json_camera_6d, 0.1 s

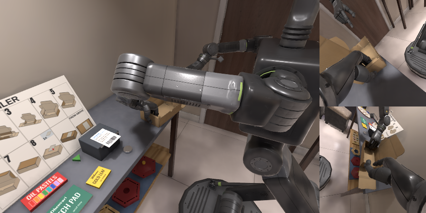R 185 -125 998, -10 86 50, -84 19 -51, 0, tips 56 74 94, 21 104 125, 5 40 64, -10 37 59, -24 37 54. L -40 71 874, 6 79 60, -71 46 -53, 5, tips 15 -39 123, 21 -60 125, 4 -59 124, -13 -57 122, -27 -57 109. Base. Camera 1364, 1 -84 -55
{"right": {"position": [0.185, -0.125, 0.998], "rotation": [0.531, 0.472, -0.704, -0.841, 0.193, -0.505], "gripper": 0.000, "thumb": [0.056, 0.074, 0.094], "index": [0.021, 0.104, 0.125], "middle": [0.005, 0.040, 0.064], "ring": [-0.010, 0.037, 0.059], "little": [-0.024, 0.037, 0.054]}, "left": {"position": [-0.040, 0.071, 0.874], "rotation": [0.698, 0.397, -0.596, -0.713, 0.459, -0.529], "gripper": 0.005, "thumb": [0.015, -0.039, 0.123], "index": [0.021, -0.060, 0.125], "middle": [0.004, -0.059, 0.124], "ring": [-0.013, -0.057, 0.122], "little": [-0.027, -0.057, 0.109]}, "base": [0.000, 0.000, 0.000]}

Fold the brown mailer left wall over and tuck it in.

{"right": {"position": [0.185, -0.125, 0.998], "rotation": [0.531, 0.472, -0.704, -0.841, 0.193, -0.505], "gripper": 0.000, "thumb": [0.057, 0.074, 0.093], "index": [0.021, 0.105, 0.125], "middle": [0.005, 0.040, 0.064], "ring": [-0.010, 0.037, 0.059], "little": [-0.024, 0.036, 0.055]}, "left": {"position": [-0.040, 0.070, 0.873], "rotation": [0.707, 0.391, -0.589, -0.704, 0.464, -0.538], "gripper": 0.000, "thumb": [0.015, -0.040, 0.123], "index": [0.021, -0.059, 0.125], "middle": [0.004, -0.059, 0.124], "ring": [-0.013, -0.056, 0.121], "little": [-0.027, -0.057, 0.109]}, "base": [0.000, 0.000, 0.000]}
